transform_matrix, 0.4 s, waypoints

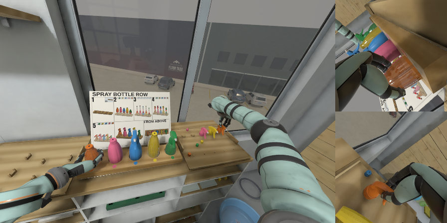R 490 -714 80, -1 0 -100, -28 -96 0, 8, tips 13 27 104, 17 48 106, 3 48 105. L 593 19 79, 93 -27 -23, 28 96 0, 42, tips 12 -10 105, 18 -68 105, 3 -62 105. Base. Head -31 19. Camera 183 -51 489, 72 -49 -49, -51 -85 10
right matrix: 0.959 -0.285 -0.014 0.490 -0.285 -0.959 0.001 -0.714 -0.013 0.003 -1.000 0.080; gripper: 0.008; thumb: 0.013 0.027 0.104; index: 0.017 0.048 0.106; middle: 0.003 0.048 0.105
left matrix: -0.217 0.282 0.935 0.593 0.066 0.959 -0.274 0.019 -0.974 0.002 -0.227 0.079; gripper: 0.042; thumb: 0.012 -0.010 0.105; index: 0.018 -0.068 0.105; middle: 0.003 -0.062 0.105
base: 0.000 0.000 0.000
head: -0.548 0.337

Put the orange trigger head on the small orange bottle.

right matrix: 0.987 -0.160 -0.012 0.485 -0.160 -0.987 -0.002 -0.690 -0.011 0.004 -1.000 0.171; gripper: 0.000; thumb: 0.014 0.043 0.099; index: 0.017 0.037 0.101; middle: 0.004 0.043 0.103
left matrix: -0.218 0.282 0.934 0.593 0.065 0.959 -0.274 0.019 -0.974 0.001 -0.227 0.079; gripper: 0.027; thumb: 0.014 -0.027 0.102; index: 0.017 -0.058 0.104; middle: 0.003 -0.055 0.103
